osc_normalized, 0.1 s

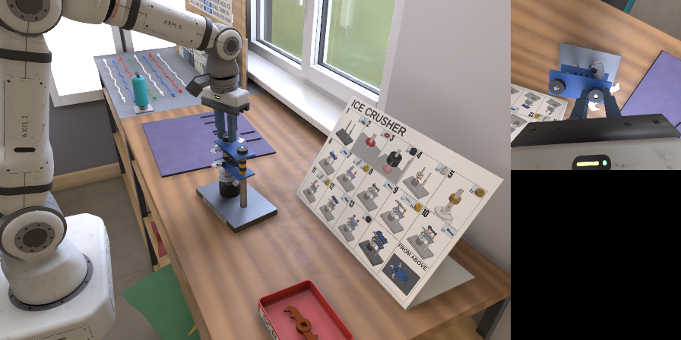R 497 128 197, 1 0 -100, -52 85 0, 25. Camera 266 -694 643, 29 79 -54, 94 -35 0

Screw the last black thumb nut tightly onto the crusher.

[0.000, 0.000, 0.000, 0.000, 0.000, 0.000, 0.36]
